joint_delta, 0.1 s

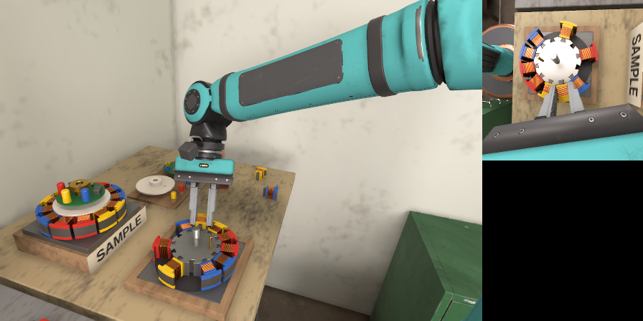R joints 7 -7 118 18 83 48, 518 17 67, -20 34 -92, 86 52 0, 20. Base. Camera 215 364 408, 49 -77 -42, -83 -56 6

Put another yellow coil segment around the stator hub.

R500500500500501500515 B500500500
